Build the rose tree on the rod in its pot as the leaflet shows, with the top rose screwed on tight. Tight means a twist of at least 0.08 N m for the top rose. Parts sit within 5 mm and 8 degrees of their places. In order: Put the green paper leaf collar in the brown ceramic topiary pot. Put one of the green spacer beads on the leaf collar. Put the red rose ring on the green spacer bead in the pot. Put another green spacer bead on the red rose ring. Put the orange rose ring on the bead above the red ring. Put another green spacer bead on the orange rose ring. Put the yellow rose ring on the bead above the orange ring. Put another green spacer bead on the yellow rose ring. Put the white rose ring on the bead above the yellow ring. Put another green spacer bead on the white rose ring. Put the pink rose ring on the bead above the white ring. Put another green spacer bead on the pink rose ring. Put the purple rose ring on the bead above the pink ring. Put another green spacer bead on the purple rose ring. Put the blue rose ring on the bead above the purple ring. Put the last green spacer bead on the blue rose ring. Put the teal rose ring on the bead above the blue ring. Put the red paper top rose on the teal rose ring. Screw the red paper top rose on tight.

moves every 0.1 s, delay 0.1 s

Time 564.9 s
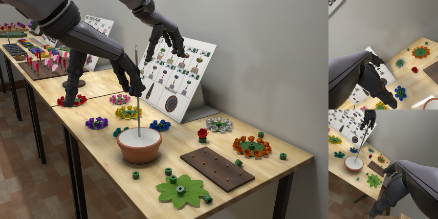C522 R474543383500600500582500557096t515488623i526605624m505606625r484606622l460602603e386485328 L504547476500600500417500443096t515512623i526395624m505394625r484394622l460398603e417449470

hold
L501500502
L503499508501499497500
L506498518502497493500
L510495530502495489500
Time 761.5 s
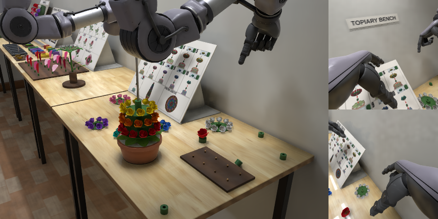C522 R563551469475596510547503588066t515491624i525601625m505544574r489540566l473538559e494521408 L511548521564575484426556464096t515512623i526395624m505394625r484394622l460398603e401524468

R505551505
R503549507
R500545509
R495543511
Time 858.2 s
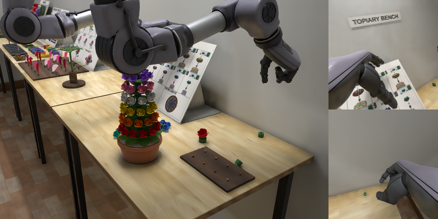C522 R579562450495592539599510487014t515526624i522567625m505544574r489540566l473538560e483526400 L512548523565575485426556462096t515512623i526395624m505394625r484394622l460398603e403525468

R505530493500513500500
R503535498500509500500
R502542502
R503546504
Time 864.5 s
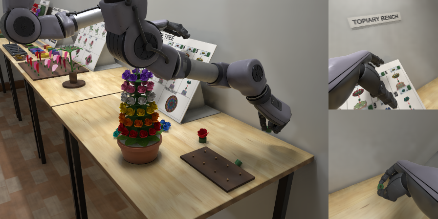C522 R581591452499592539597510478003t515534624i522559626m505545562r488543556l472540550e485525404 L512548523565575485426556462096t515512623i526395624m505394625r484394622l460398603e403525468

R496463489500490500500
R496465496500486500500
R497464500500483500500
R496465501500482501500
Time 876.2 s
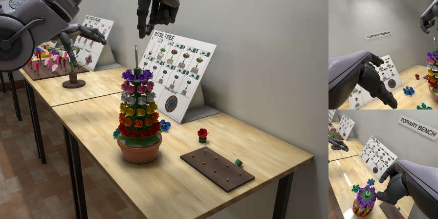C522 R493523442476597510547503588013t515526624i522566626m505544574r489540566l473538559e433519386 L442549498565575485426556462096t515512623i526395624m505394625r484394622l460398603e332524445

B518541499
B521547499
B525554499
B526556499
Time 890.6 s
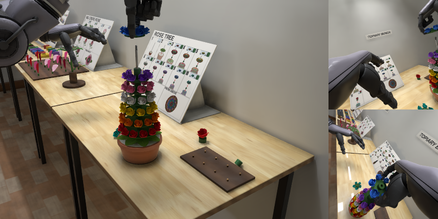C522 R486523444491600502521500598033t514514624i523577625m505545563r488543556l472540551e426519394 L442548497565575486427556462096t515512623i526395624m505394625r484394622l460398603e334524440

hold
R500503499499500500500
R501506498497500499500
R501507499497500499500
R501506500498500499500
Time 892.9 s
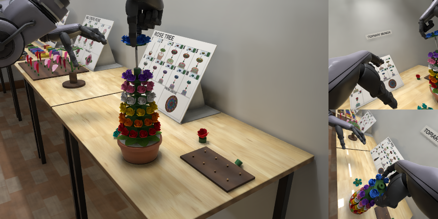C522 R487529443492600498521504598033t515514624i523578625m505545563r488543556l472540551e424520394 L442548496565575486427556462096t515512623i526395624m505394625r484394622l460398603e334524440

R500506500
R501507500
R501507500
R500504500
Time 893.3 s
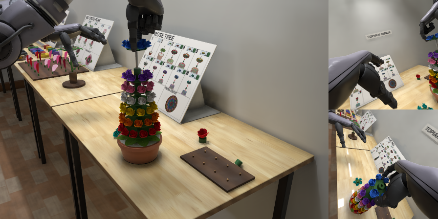C522 R487533443492600498521504598033t515514624i523577625m505545563r488543556l472540551e423520392 L442548496565575486427556462096t515512623i526395624m505394625r484394622l460398603e334524440

hold
hold
hold
R500504500
R501509500
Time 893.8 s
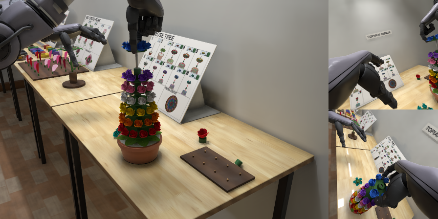C522 R487533443492600498521504598033t515514624i523577625m505545563r488543556l472540551e423521392 L442548496565575486427556462096t515512623i526395624m505394625r484394622l460398603e334524440

R500515500
R500519500
R499520500
R499518500
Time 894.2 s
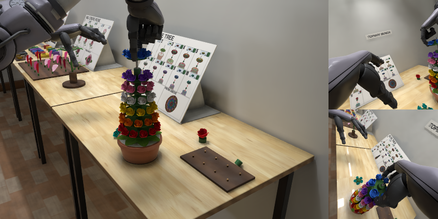C522 R487541443492600498521504598032t515514624i523577625m505545563r488543556l472540551e421522390 L442548496565575486427556462096t515512623i526395624m505394625r484394622l460398603e334525440

R499512500
hold
hold
hold
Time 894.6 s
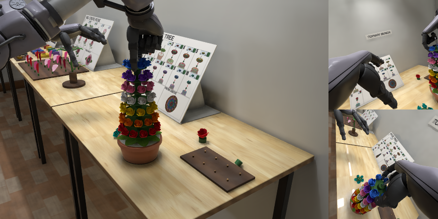C522 R486544443492600498521504598032t515514624i523577625m505545563r488543556l472540551e419522389 L442548496565575486427556462096t515512623i526395624m505394625r484394622l460398603e334524440

R500500500t501504500i500497500
Rt501500500i500499500
Rt500499500i500501500
hold
Rt500499500i500501500
Rt500499500i500501500
Rt500495500i501506500m500500501
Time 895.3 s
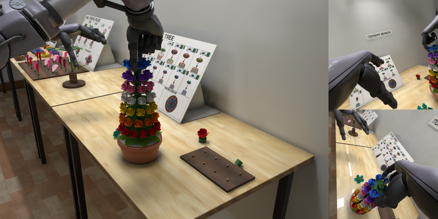C522 R486544443492600498521504598035t515512624i523579625m505545563r488543556l472540551e419522389 L442548496565575486427556462096t515512623i526395624m505394625r484394622l460398603e334524440

Rt500491500i501511500m500499505r500498505l500499504
Ri501509500m500498507r500499505l501498505
Rt500497500i500504500m500499507r500499505l501498506
Rm500500506r500499505l500499504
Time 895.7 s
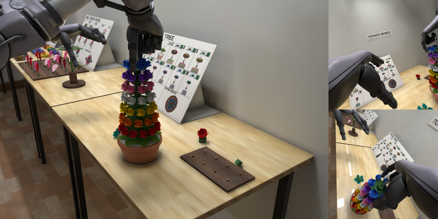C522 R486544443492600498521504598048t515504624i524589626m505543568r488542560l473538555e419522389 L442548496565575486427556462096t515512623i526395624m505394625r484394622l460398603e334524440

Ri500499500r500499505l500500503
Rm500500503r500499504l500500502
hold
Rm500500501
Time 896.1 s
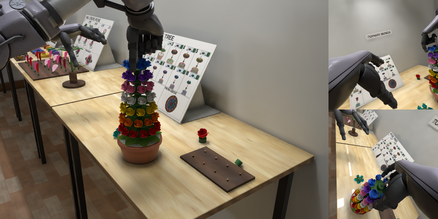C522 R486544443492600498521504598047t515504624i524588625m505543574r489540566l473538559e419522389 L442548496565575486427556462096t515512623i526395624m505394625r484394622l460398603e334524440

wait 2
R501489500
R502478500
R505468499
R507464496500500501500
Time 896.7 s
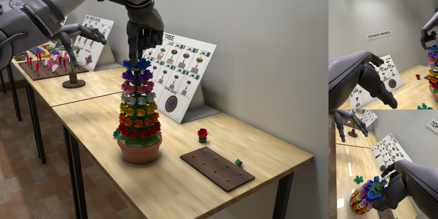C522 R487537443492600498521504598047t515504624i524588625m505543574r489540566l473538559e423521391 L442548496565575486427556462096t515512623i526395624m505394625r484394622l460398603e334524440

R505470491501503505500
R500481487501507508500
R496490484501509511500
R494494483502510513500
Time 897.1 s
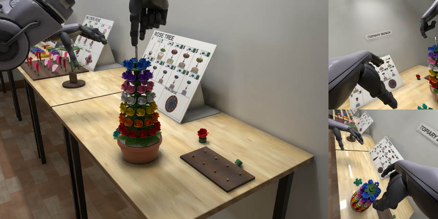C522 R488526439484599500527505596047t515504624i524588625m505543574r489540566l473538559e431520385 L442548496565575486427556462096t515512623i526395624m505394625r484394622l460398603e334525440

R495495482502511513500
R496495484502510511500
R497497491501505507500
hold
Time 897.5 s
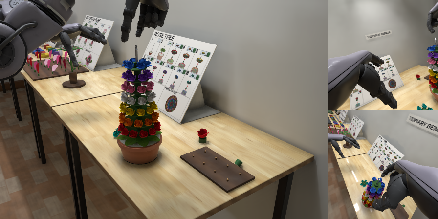C522 R485524432467594506540508591047t515504624i524588625m505543574r489540566l473538559e435521372 L442548496565575486427556462096t515512623i526395624m505394625r484394622l460398603e334525440

hold
hold
hold
B504497500
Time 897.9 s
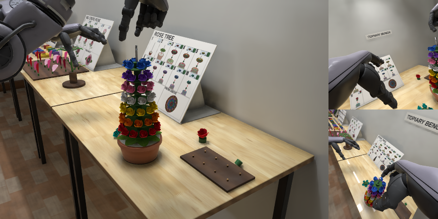C522 R485524432467594506540509591047t515504624i524588625m505543574r489540566l473538559e435521371 L442548496565575486427556462096t515512623i526395624m505394625r484394622l460398603e334525440

B511492500
B519486499
B526480499
B532475499
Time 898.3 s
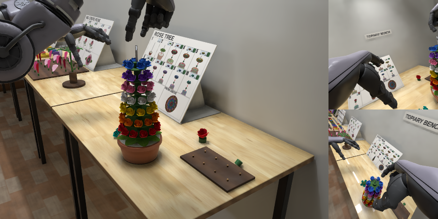C522 R492524431467594506540509591047t515504624i524588625m505543574r489540566l473538559e445521371 L449548496565575486427556462096t515512623i526395624m505394625r484394622l460398603e344524440

B538471499
B543467499
B547463499
B550461499
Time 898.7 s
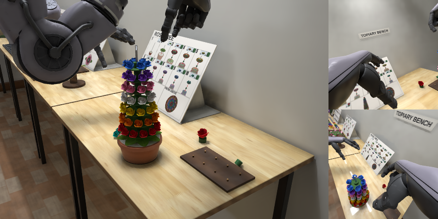C522 R515524430467594506541509591047t515504624i524588625m505543574r489540566l473538559e468521370 L472548495565575486427556462096t515512623i526395624m505394625r484394622l460398603e367524439

B553459499
B554458499
R500500500 B554458498
B551461498
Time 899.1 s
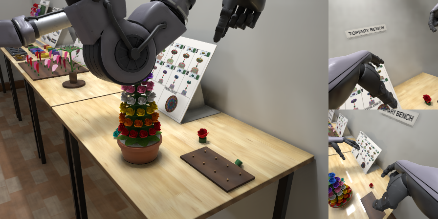C522 R549523428467594506541509591047t515504624i524588625m505543574r489540566l473538559e498521368 L506548493565575485427556462096t515512623i526395624m505394625r484394622l460398603e397525437

B548463499
B545465499
R500500500500501500500 B541469499
B536472499
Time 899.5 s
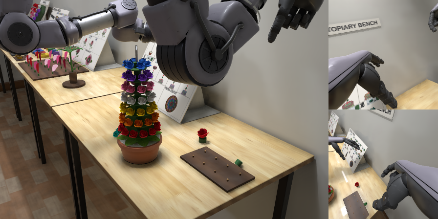C522 R574524426467594506542509590047t515504624i524588625m505543574r489540566l473538559e523521366 L532548491565575485426556463096t515512623i526395624m505394625r484394622l460398603e423524436

B529477499
B522483499
B515489500
B508494500
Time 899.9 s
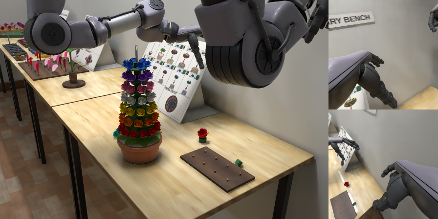C522 R587523425467594506542509590047t515504624i524588625m505543574r489540566l473538559e536521365 L545548490565575485426556463096t515512623i526395624m505394625r484394622l460398603e436524436

hold
hold
hold
hold
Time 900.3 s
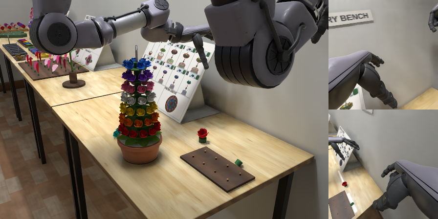C522 R588524425467594506542509590047t515504624i524588625m505543574r489540566l473538559e537521365 L546548490565575485426556463096t515512623i526395624m505394625r484394622l460398603e437524436

hold
hold
R498503500500499500500i500499500
R492518501500494503500t500504500i499496500
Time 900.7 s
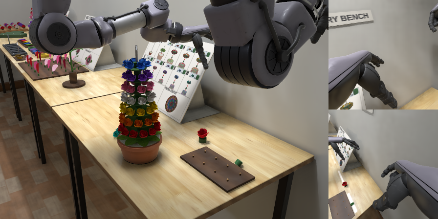C522 R588524425467594506542509590046t515504624i524588625m505543574r489540566l473538559e537521365 L546548490565575485426556463096t515512623i526395624m505394625r484394622l460398603e437524436

R484534503499490505500t500507500i499492500
R480542504499487506500t500510500i499490500
R479542505500487506500t500511500i499489500
R479542505500487507500t500510500i499489500
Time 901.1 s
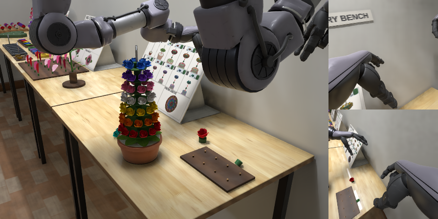C522 R581538426459591500526512596034t515512624i523579626m505543574r489540566l473538559e530523367 L546548490565575485426556463096t515512623i526395624m505394625r484394622l460398603e437524435

R479541506499487506500t500508500i499495500
R479542506499487506500t500506500i499495500
R479542506499487506500t501503500i500493499m500500499
R480543505499487506500t500498500i500499500m500501500
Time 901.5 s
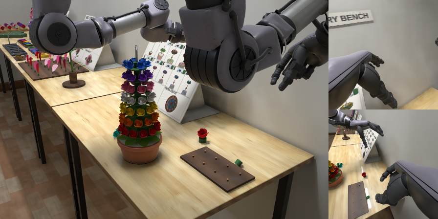C522 R570559428450586488503515599019t515522624i522569625m505543574r489540566l473538559e525524373 L546548490565575485426556463096t515512623i526395624m505394625r484394622l460398603e437524435

R482543505500487506500t500501500i500501500m500500501
R482543506500487506500t500507499i499495499m500500499
R482542506499488505500t501517497i499485496m500500497r500500497l500500498
R485540505499490504500t501500500i500501500m500499500r500500501l500500501
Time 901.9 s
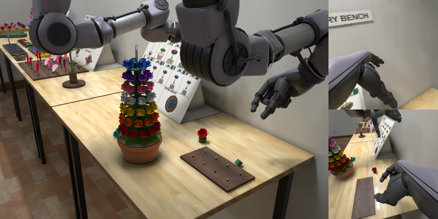C522 R562576430446581479484515598014t515526624i522565625m505544574r489540566l473538559e525522381 L546548490565575485426556463096t515512623i526395624m505394625r484394622l460398603e437524435

R490538504500493503500t500495501m500500501r500500501l500500501
R496536501m500500502l500500501
R498534499500499499500
R499527498
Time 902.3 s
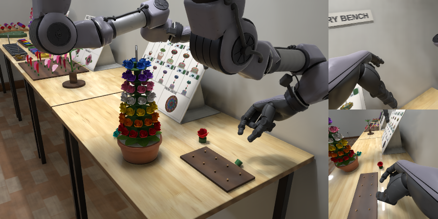C522 R558593431444579473475515596017t515524624i522568625m505543574r489540566l473538560e531519386 L546548490565575485426556463096t515512623i526395624m505394625r484394622l460398603e437524435

R499520499
R500517499
R500514499
R500509500
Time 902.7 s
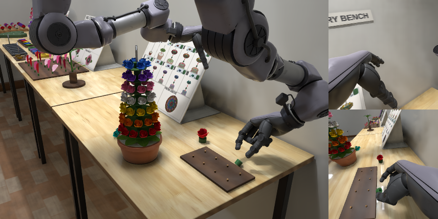C522 R558602430445579473475515596017t515524624i522569625m505543574r489540566l473538560e536516389 L546548490565575485426556463096t515512623i526395624m505394625r484394622l460398603e437524435

hold
hold
hold
R500504502
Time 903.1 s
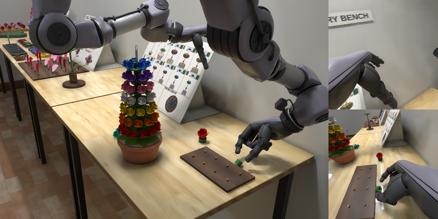C522 R558604430445579473475515596017t515524624i522569625m505543574r489540566l473538560e537516389 L546548490565575485426556463096t515512623i526395624m505394625r484394622l460398603e437524436

R499508503
R498508501
R497507499
R497506498
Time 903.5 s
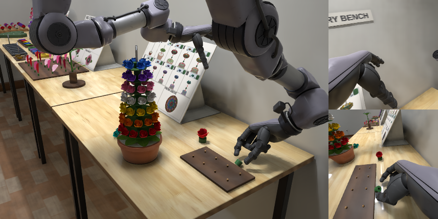C522 R557607431445579473475515596017t515524624i522569625m505543574r489540566l473538560e540514391 L546548490565575485426556463096t515512623i526395624m505394625r484394622l460398603e437524436

R498504499
R499503500
hold
R500500500
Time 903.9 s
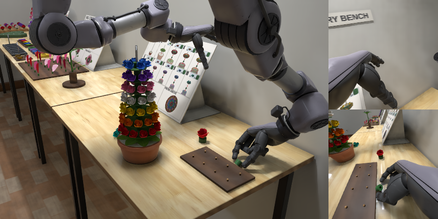C522 R556608431445579473475515596017t515524624i522569625m505543574r489540566l473538560e541513392 L546548490565575485426556463096t515512623i526395624m505394625r484394622l460398603e437524436

hold
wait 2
R500501500
R499501499
R499501499
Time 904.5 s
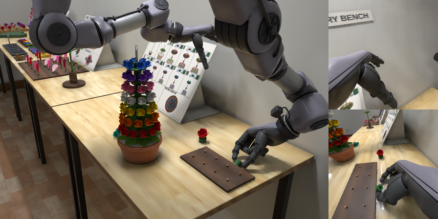C522 R556608430445579473475515596017t515524624i522569625m505543574r489540566l473538560e541513392 L546548490565575485426556463096t515512623i526395624m505394625r484394622l460398603e437524436

hold
hold
hold
Rt500504500i500498500
Rt500506500i500497500
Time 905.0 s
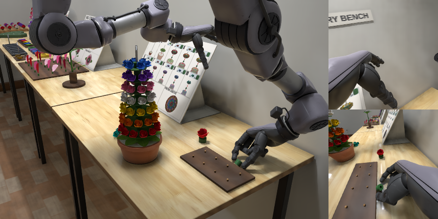C522 R556609430445579473475515596015t515526624i522568625m505543574r489540566l473538560e541513392 L546548490565575485426556463096t515512623i526395624m505394625r484394622l460398603e437525436

Ri500497500
Rt500505500i500497500
Rt500504500i500497500
Rt500504500i500497500
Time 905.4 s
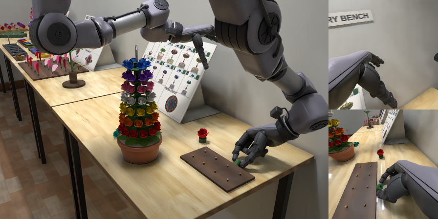C522 R556609430445579473475515596008t515531624i522564625m505543574r489540566l473538560e541513392 L546548490565575485426556463096t515512623i526395624m505394625r484394622l460398603e437524436

Rt500504500i500496500
Rt500504500
Rt500504500i500496500
Rt500503499i500498499
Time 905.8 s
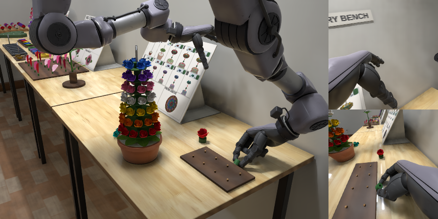C522 R556609430445579473475515596004t515534625i522562626m505543574r489540566l473538560e541513392 L546548490565575485426556463096t515512623i526395624m505394625r484394622l460398603e437524436

Rt501505498i500495498m500500497r500500497l500500498
hold
Rt501507498i499493498m500500497r500500497l500500497
Rm500500497r500500497
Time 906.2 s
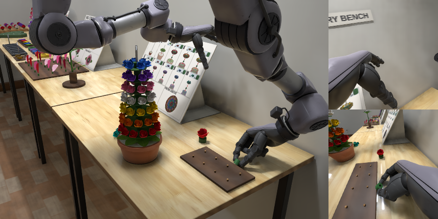C522 R556609430445579473475515596003t515535624i522561625m505544571r489540563l473538557e541513392 L546548490565575485426556463096t515512623i526395624m505394625r484394622l460398603e437524436

Rm500500497l500500498
Rm500500497r500500497l500500498
Rm500500497r500501497l500500498
Rt501504499i499496499r500501498l500501498
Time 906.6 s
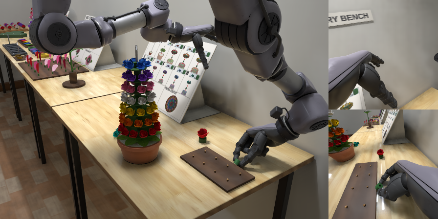C522 R556609430445579473475515596002t515535624i522561625m505544568r489541559l473538555e541513392 L546548490565575485426556463096t515512623i526395624m505394625r484394622l460398603e437524436

Rr500501500
Rm500500501l500501500
Rr500500501
R501499500
R501497500
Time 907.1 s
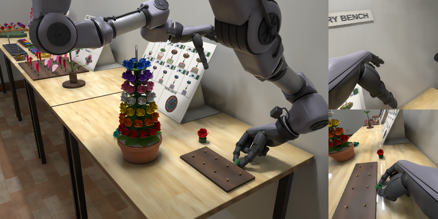C522 R556608430445579473475515596003t514535624i522561625m505544568r488541560l473539554e541513392 L546548490565575485426556463096t515512623i526395624m505394625r484394622l460398603e437524436

R502495501
R502495502
R503497502
R501499500
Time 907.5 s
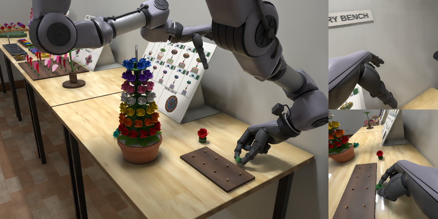C522 R557607431445579473475515596003t514535624i522561625m505544568r488541560l473539554e539514391 L546548490565575485426556463096t515512623i526395624m505394625r484394622l460398603e437524436

hold
hold
hold
R502493502
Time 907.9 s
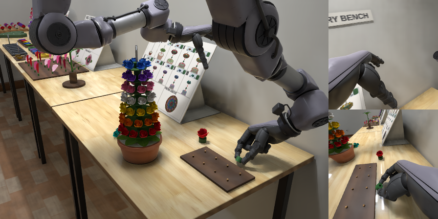C522 R557606431445579473475515596003t514535624i522561625m505544568r488541560l473539554e539514391 L546548490565575485426556463096t515512623i526395624m505394625r484394622l460398603e437524436

R503485503
R504478502500501499500
R504472501501502498500t502505499i499495499r500500501
R505464500502504496500t502506499i499494499
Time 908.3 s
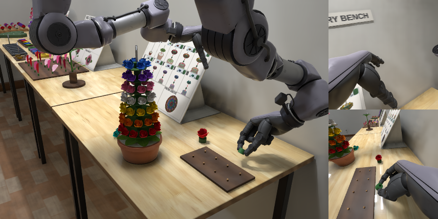C522 R559597432447581475477515596003t515535624i522561625m505544568r488541560l473539554e531519386 L546548490565575485426556463096t515512623i526395624m505394625r484394622l460398603e437525436

R506459499502505495500i499493498m500500499r500500499
R506457499502505494500t502507498i499492497m500501498l500500499
R507456499503506494500t502508497i499491497r500501497l500501498
R512457501502507493500t500507498m500500497
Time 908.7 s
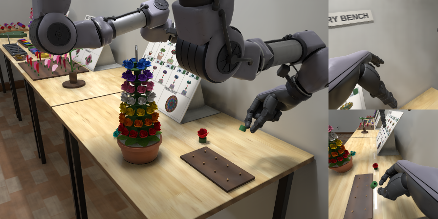C522 R562579432453587482486512598000t517541623i521554623m505544566r488542559l473539553e521523379 L546548490565575485426556463096t515512623i526395624m505394625r484394622l460398603e437525436

R518459502501508493500m500500497r500501498l500501498
R520459504501508492500t498496502i500504502m500499509r500498508l501498507
R521459503501509492500t499499502i500502502
R521461503501509492500i500500502
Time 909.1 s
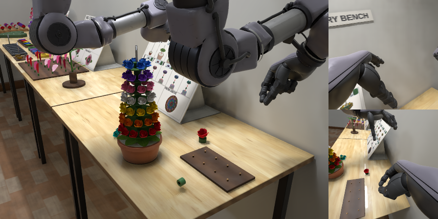C522 R572558433464593490502511599000t515540624i521556625m505543573r489540565l473537559e520524379 L546548490565575485426556463096t515512623i526395624m505394625r484394622l460398603e437525436

R522461504501509491500t500503501i500497501
R521459504501509491500t500503500i499495500r500500501
R520457503501509491500t500502500
R520458503501509491500t501506498i500494498m500500499r500500499l500500499
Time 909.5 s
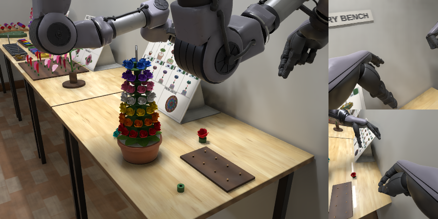C522 R580542435475597496516509598000t515542625i521553626m505543574r489540566l473537559e523522382 L546548490565575485426556463096t515512623i526395624m505394625r484394622l460398603e437524436

R520459504501508492500t501511496i499490496m500500497r500500497l500500497
R521459502501508492500
R520461500501508492500m500500497r500500497l500500497
R511477500501505495500m500500497r500500497l500500498
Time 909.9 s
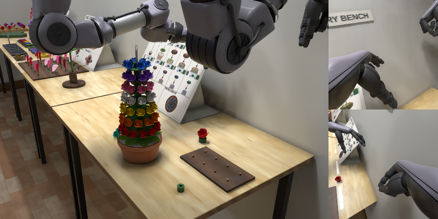C522 R590525436487599500529504596000t514544624i521552626m505543571r489540563l473537556e529519387 L546548490565575485426556463096t515512623i526395624m505394625r484394622l460398603e437524436

R504492501m500500497l500500498
R500500500m500500497r500500497l500500498
Rm500500497r500501497l500501498
Rm500500497l500501498
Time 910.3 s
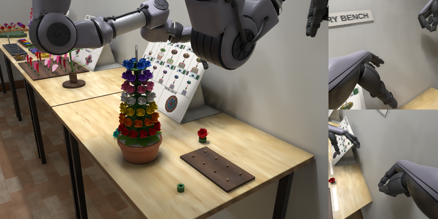C522 R591523436489599501531503595000t514544624i521552626m505544567r489540559l473538554e530519388 L546548490565575485426556463096t515512623i526395624m505394625r484394622l460398603e437524436

Rm500500497r500501498l500501498
Rm500500497r500501498l500501498 B498502500
Rm500501498 B493506500
Rr500501499l500501499 B486511500
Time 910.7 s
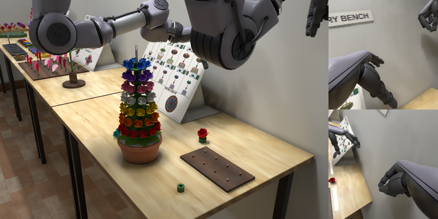C522 R590522436489599500531503595000t514544624i521552626m505544564r488542557l472539551e528519388 L545548490565575485426556463096t515512623i526395624m505394625r484394622l460398603e435524436

Rm500501499r500501499l500501499 B478517501
B470523501
B465527501
B459532500
